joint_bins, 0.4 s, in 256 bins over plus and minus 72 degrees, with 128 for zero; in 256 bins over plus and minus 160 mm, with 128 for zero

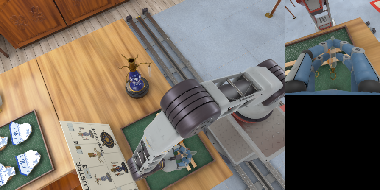R joints -1 53 106 7 72 -76, 576 33 81, -78 11 -62, 26 95 -15, 0, tips 18 -6 146, 18 7 146, -18 15 147, -18 -14 147. Torso joints 494. Base. Camera 755 136 1037, -15 -42 -89, -87 48 -8

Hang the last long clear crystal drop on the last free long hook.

150 134 111 129 146 180 0 128 128 128 128 128 128 128 128 128 128 128 128 128 128 128 128
